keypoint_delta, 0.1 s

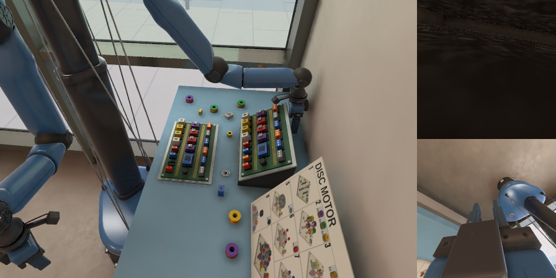R -453 704 243, 0 100 0, -71 0 70, 30. L 362 735 813, 9 100 -1, -15 0 -99, 91. Base. Camera 761, 0 72 70, 100 0 0

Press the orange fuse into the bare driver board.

R500500500500501500500500500 L500500500501500505499501496 B500500500
